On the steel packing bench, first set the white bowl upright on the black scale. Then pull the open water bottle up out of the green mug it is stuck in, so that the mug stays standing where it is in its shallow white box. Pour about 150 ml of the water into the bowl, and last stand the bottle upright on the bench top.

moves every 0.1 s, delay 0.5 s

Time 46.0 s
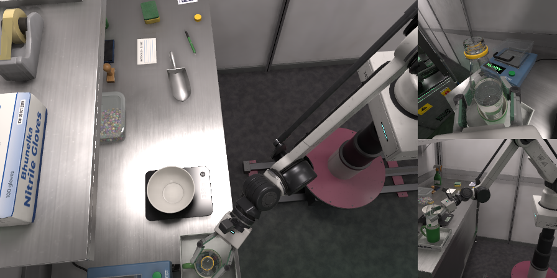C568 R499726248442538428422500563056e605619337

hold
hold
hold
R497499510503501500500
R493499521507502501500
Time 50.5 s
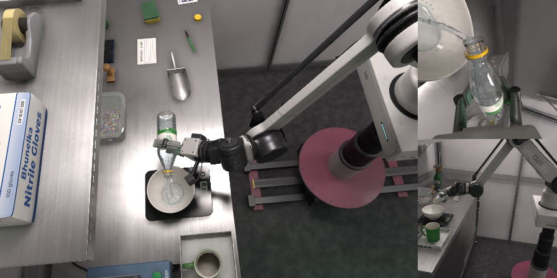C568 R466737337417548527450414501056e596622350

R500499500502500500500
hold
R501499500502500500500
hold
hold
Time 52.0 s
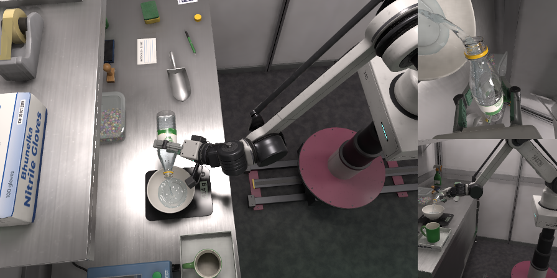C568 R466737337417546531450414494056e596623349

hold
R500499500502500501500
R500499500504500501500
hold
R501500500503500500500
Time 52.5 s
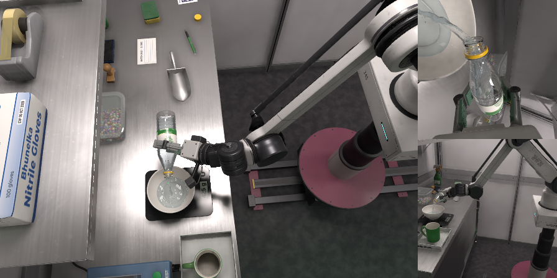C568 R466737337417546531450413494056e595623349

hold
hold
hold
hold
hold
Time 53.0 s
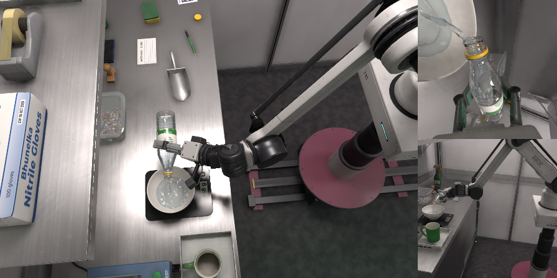C568 R466737337416544533451413490056e595624348

hold
hold
hold
hold
hold
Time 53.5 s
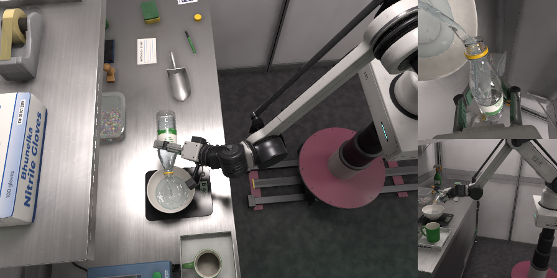C568 R467737337416544533451413490056e595624348

hold
hold
R500499501496500500500
R500499502492500499500
R500499504486500499500
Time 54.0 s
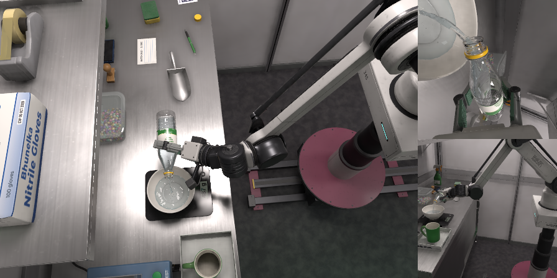C568 R467737337416544533451413490056e595624348

R499499505482500499500
R499499506478500498500
R499499505476499498500
R500499506476499498500
R500499506476500498500
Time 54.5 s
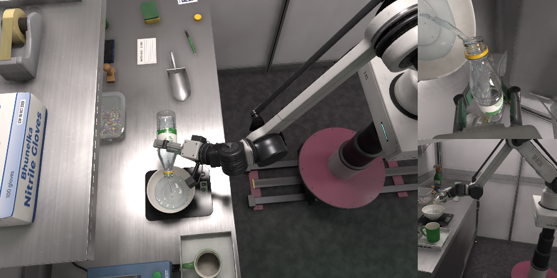C568 R467737337417546531450413495056e595623349

R500498506476500498500
R500498505476500498500
R499498506476500498500
R499498506476499498500
R499498506476499499500
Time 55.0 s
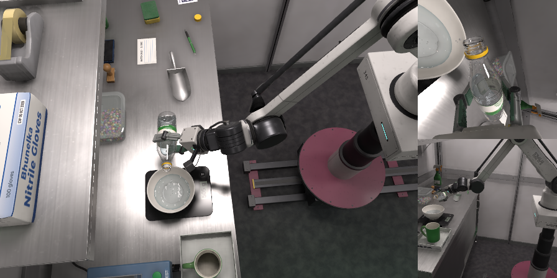C568 R466736339418556513448418523056e597618356

R500498506476500499500
R500498505476500498500
R500498506476500498500
R499498506476499498500
R499498506476499498500
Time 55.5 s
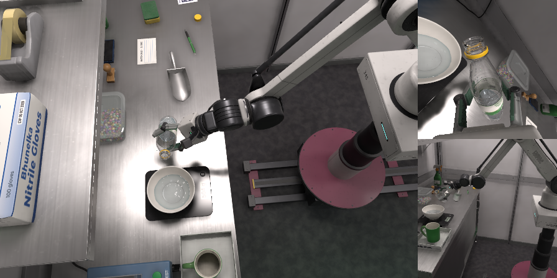C568 R466736342420559490445436553056e598615366

R499499506476499498500
R500500506476500498500
R500503506477500499500
R499507506479500499500
R500509506480499499500
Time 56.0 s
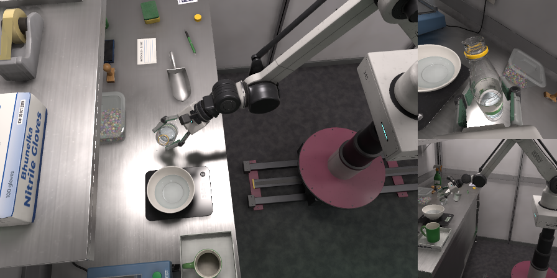C568 R465735344422555471444458571056e597615372

R500511505482499499500
R500511504487500499500
R500511503492500499500
hold
R500504501
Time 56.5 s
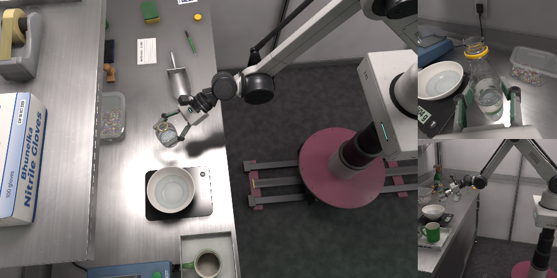C568 R465736347423544454443486581056e592620378

hold
R500501500
hold
hold
hold
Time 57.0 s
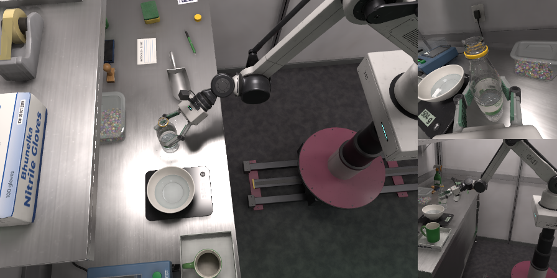C568 R465740348424537447443500582056e586627382

hold
R500501500500500500529
hold
hold
hold
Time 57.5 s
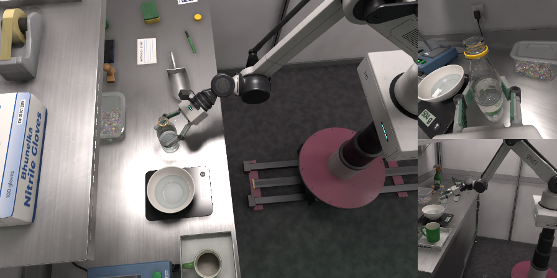C568 R465740348424537447443500582056e586627382

hold
hold
R500500500500500500505
R506497504
R513493509500500500515
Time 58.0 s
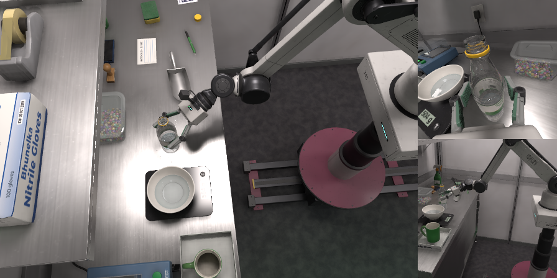C568 R465741348424537447443500582084e586627382

R525486517
R535481524500500500513
R541478528
R543477529500500500507
R536481524
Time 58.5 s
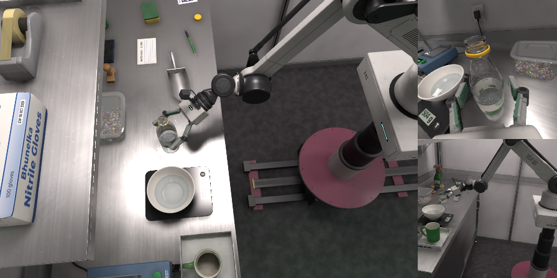C568 R467740349424537447443500582096e587625382

R527486518
R516491511
hold
hold
hold
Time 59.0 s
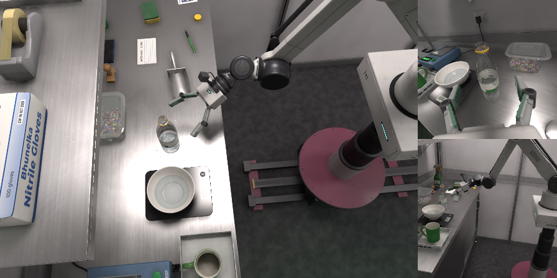C568 R481732360424537447443500582114e595616387

hold
hold
hold
hold
hold
